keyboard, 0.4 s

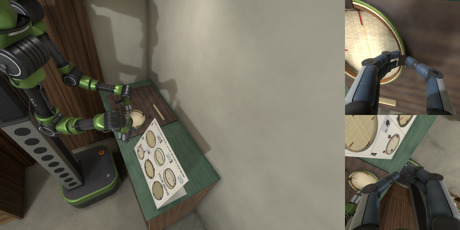R -174 797 532, 0 100 0, -41 0 -91, 13, tips 0 -15 145, 12 15 147, -12 15 147. L -260 995 922, 7 99 -12, -50 14 85, 9, tips 0 13 144, 12 -13 145, -12 -12 145. Base. Camera 1035, 7 74 67, 99 -10 0

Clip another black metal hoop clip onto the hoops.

R> d1 L> r15 x9
